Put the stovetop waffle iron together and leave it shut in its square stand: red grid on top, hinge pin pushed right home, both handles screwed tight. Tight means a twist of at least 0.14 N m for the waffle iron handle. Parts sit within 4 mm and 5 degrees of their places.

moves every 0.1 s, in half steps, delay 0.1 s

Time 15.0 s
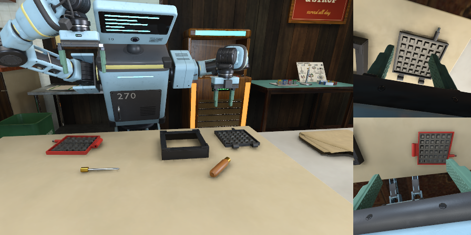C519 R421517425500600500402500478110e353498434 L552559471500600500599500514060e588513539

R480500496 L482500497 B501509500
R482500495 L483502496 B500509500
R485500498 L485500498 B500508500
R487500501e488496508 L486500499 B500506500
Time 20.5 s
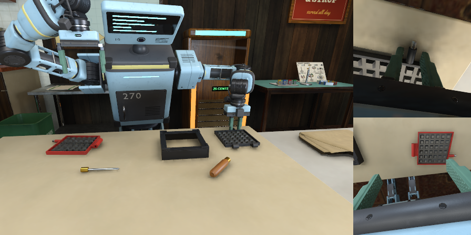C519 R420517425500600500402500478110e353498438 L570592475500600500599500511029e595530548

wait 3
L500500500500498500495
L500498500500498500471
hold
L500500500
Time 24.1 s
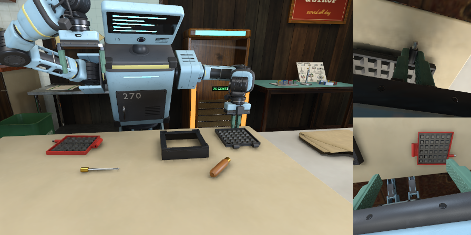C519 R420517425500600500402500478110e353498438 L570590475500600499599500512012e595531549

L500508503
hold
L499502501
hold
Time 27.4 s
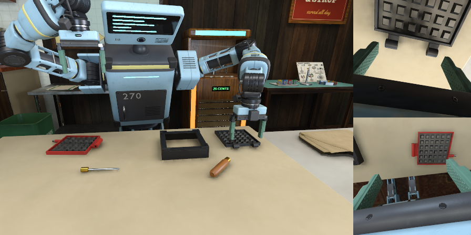C519 R420517425500600500402500478110e353498438 L568581431500600501599500511108e583499501

L500500500
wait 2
L500502500
L500506500
L500512500
L500516500
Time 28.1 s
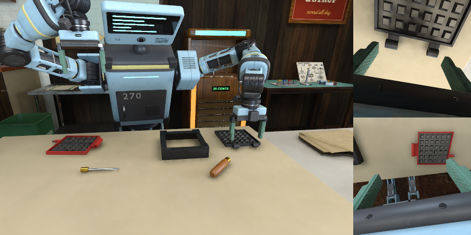C519 R420517425500600500402500478110e353498438 L567581430500600500599500511108e583500501

L500522500499500501500
L500526500
L501528499
L501526499
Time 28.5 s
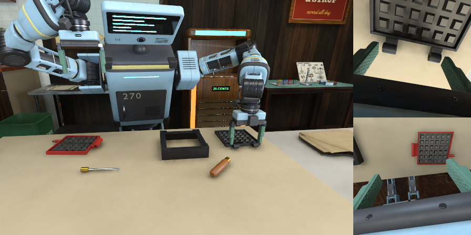C519 R420517425500600500402500478110e353498438 L567587430500600500599500511108e583501500

L503522500
L501518499
L500512500
L499508501
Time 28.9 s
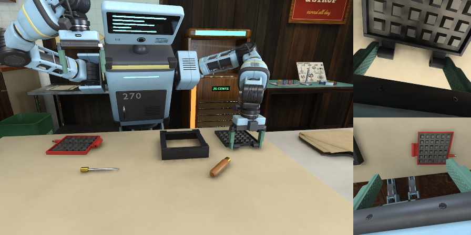C519 R420517425500600500402500478110e353498438 L568591430500600500599500511108e583503498

hold
L500502500
hold
hold
L500500500500500500460
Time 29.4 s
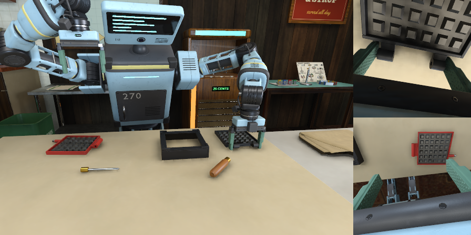C519 R420517425500600500402500478110e353498438 L568592430500600500599500511108e583504498

L500500500500500500460
L500500500500500500460
L500500500500500500490
L500500500500500500490
L500500500500500500490
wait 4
L500498500497500500500
L500494503
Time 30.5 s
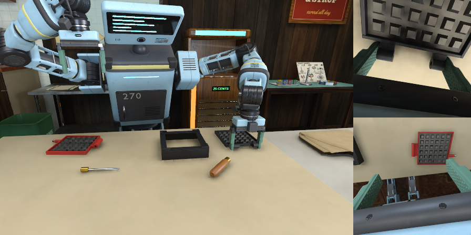C519 R420517425500600500402500478110e353498438 L568592430500600500599500511102e583504498

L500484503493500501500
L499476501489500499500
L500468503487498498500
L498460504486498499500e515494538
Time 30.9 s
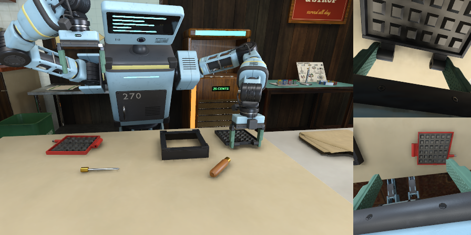C519 R420517425500600500402500478110e353498438 L568589431500600494599500511102e585503502

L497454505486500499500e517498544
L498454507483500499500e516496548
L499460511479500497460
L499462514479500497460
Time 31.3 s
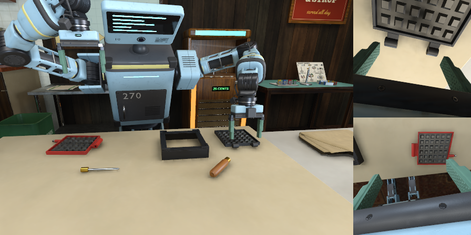C519 R420517425500600500402500478110e353498438 L567580432502598482599501512104e588501511

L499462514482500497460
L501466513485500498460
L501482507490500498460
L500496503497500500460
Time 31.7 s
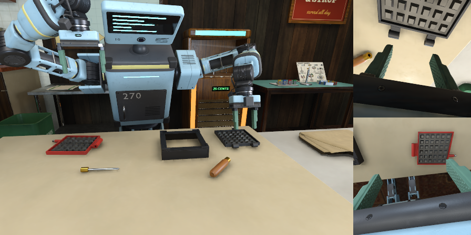C519 R420517425500600500402500478110e353498438 L567572435504594467599500512057e591503523

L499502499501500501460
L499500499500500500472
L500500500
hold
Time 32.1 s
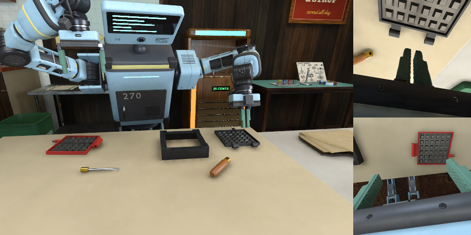C519 R420517425500600500402500478110e353498438 L567571435504594466599500512000e592503524

L500500500500500500507
L500502503
L501504507503500500517
L503508513507500502500
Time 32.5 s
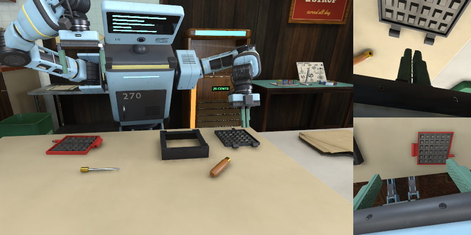C519 R420517425500600500402500478110e353498438 L567571435504594466599500512004e592504524

L505510517511500501520
L507514523514500501500
L508518530515500502532
L509520535517500501500
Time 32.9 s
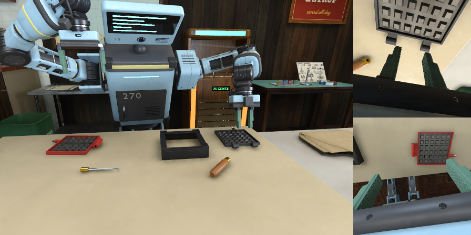C519 R420517425500600500402500478110e353498438 L568573438503596472599500512037e592504524

L511518536520500501536
L513518536521500503500
L515520535520500501517
L512524532517500501500
